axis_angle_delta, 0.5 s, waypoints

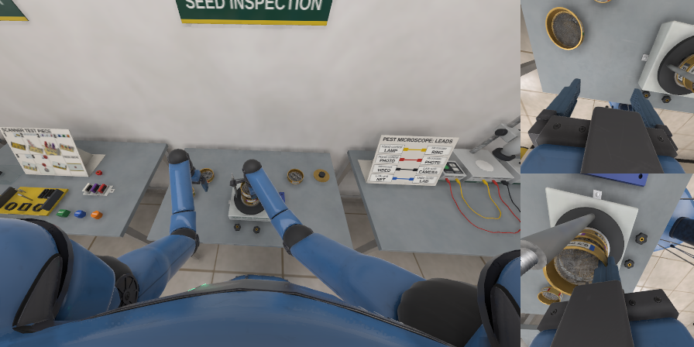R 524 64 945, -1 0 -100, -93 -37 1, 4. L 531 351 981, 0 0 -100, 0 -100 0, 94. Base. Camera 104 5 1722, 58 4 -81, 6 -100 0

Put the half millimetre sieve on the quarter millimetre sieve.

right position: 0.2 0.1 -0.2; rotation: 0.10 -0.99 -0.01 0.3; gripper: 0.0
left position: 0.0 0.0 0.0
base: 0.0 0.0 0.0
